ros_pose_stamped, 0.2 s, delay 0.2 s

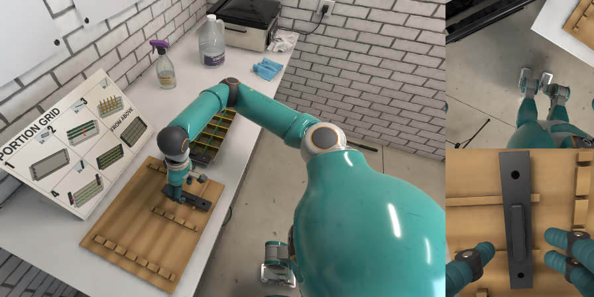R 475 -150 81, 0 0 -100, 30 96 0, 44, tips 0 -31 146, 12 30 146, -12 30 146. L 367 236 355, 0 0 -100, 19 -98 0, 126, tips 0 75 145, 12 -74 147, -12 -74 147. Base. Camera 332 183 730, 5 -62 -79, -99 -10 2
right_pose: {position: {x: 0.4750, y: -0.1499, z: 0.0814}, orientation: {x: -0.149, y: -0.989, z: -0.001, w: 0.001}}
right_gripper: {position: 0.0439}
right_thumb: {thumb_x: 0.0000, thumb_y: -0.0312, thumb_z: 0.1457}
right_index: {index_x: 0.0115, index_y: 0.0297, index_z: 0.1464}
right_middle: {middle_x: -0.0115, middle_y: 0.0298, middle_z: 0.1465}
left_pose: {position: {x: 0.3666, y: 0.2357, z: 0.3552}, orientation: {x: -0.995, y: -0.096, z: 0.001, w: 0.000}}
left_gripper: {position: 0.1261}
left_thumb: {thumb_x: 0.0000, thumb_y: 0.0751, thumb_z: 0.1454}
left_index: {index_x: 0.0115, index_y: -0.0741, index_z: 0.1465}
left_middle: {middle_x: -0.0115, middle_y: -0.0741, middle_z: 0.1465}
base: {forward: 0.0000, left: 0.0000, turn_left: 0.000}

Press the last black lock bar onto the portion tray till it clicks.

right_pose: {position: {x: 0.4752, y: -0.1529, z: 0.0459}, orientation: {x: -0.149, y: -0.989, z: -0.001, w: 0.001}}
right_gripper: {position: 0.0435}
right_thumb: {thumb_x: 0.0000, thumb_y: -0.0312, thumb_z: 0.1458}
right_index: {index_x: 0.0115, index_y: 0.0296, index_z: 0.1464}
right_middle: {middle_x: -0.0115, middle_y: 0.0294, middle_z: 0.1464}
left_pose: {position: {x: 0.3665, y: 0.2354, z: 0.3552}, orientation: {x: -0.995, y: -0.096, z: 0.001, w: 0.001}}
